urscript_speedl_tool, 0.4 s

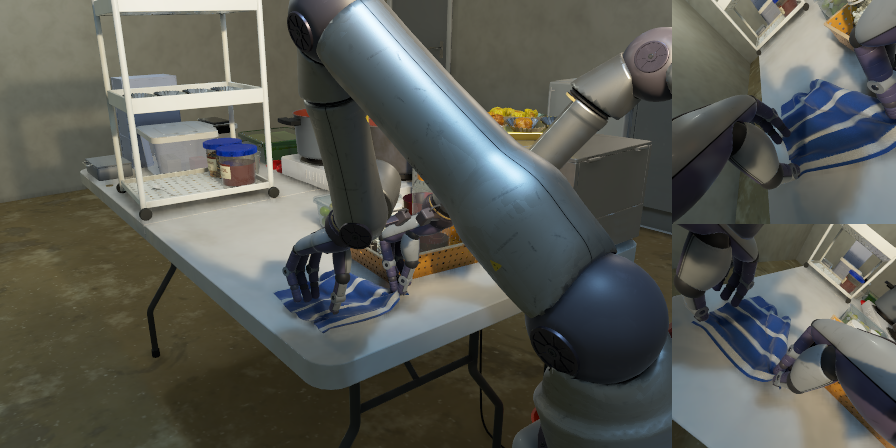R 100 444 962, -7 100 -5, -69 -1 72, 0, tips 17 42 138, 23 55 138, 5 53 139, -12 53 134. L -35 434 894, -8 100 -1, 64 5 -76, 44, tips 16 -20 136, 25 -82 139, 5 -79 138, -14 -81 134. Camera 481, -1 32 95, 100 3 0

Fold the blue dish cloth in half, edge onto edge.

speedl(in_tool([0.000, 0.000, 0.000, 0.00, 0.00, 0.00]), a=5) # right
rq_move(255) # right
set_thumb([0.000, 0.000, 0.000]) # right
set_index([0.000, 0.000, 0.000]) # right
set_middle([0.000, 0.000, 0.000]) # right
set_ring([0.000, 0.000, 0.000]) # right
speedl(in_tool([0.002, 0.009, 0.008, 0.00, 0.00, 0.00]), a=5) # left
rq_move(143) # left
set_thumb([0.000, -0.003, 0.000]) # left
set_index([0.000, 0.000, 0.000]) # left
set_middle([0.000, -0.005, 0.000]) # left
set_ring([-0.001, -0.003, -0.001]) # left
